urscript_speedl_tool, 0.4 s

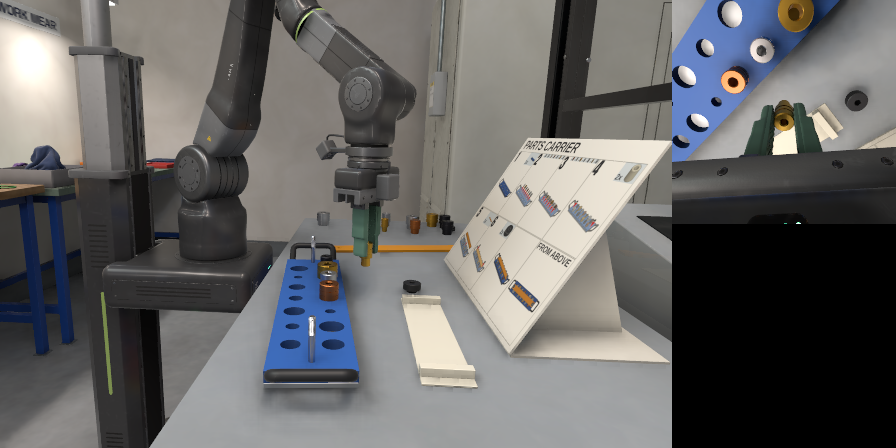R 50 169 670, 0 100 0, 60 0 80, 19. Base. Camera 264, 0 20 98, 100 -2 0

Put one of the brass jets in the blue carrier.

speedl(in_tool([-0.012, -0.197, 0.032, 0.00, 0.00, 0.00]), a=5)
rq_move(255)
set_base([0.000, 0.000, 0.000])
